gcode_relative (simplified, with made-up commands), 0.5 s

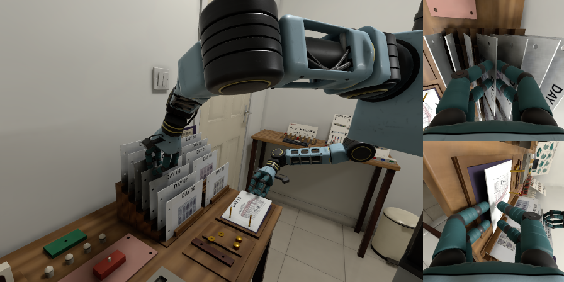R 380 105 39, -25 85 -47, -13 45 88, 12, tips 19 -14 131, 19 14 131, -19 14 131, -19 -14 131. L 454 481 187, 34 16 -93, 84 39 37, 1, tips 19 8 132, 19 -9 132, -19 -8 132, -19 9 132. Base. Camera -101 684 454, 78 -56 -28, -56 -83 8

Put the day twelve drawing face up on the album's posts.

T1 G91 G1 X4.5 Y-11.9 Z38.7 A12.0 B-7.0 C1.6 S11.9
T2 G91 G1 X0.9 Y1.0 Z52.3 A-7.1 B15.7 C-0.9 S0.0
T2 M100 (thumb) 0.0 -28.2 -22.3
T2 M100 (index) 0.0 40.0 -39.0
T2 M100 (middle) 0.0 39.9 -39.8
T2 M100 (ring) 0.0 -40.8 -37.8
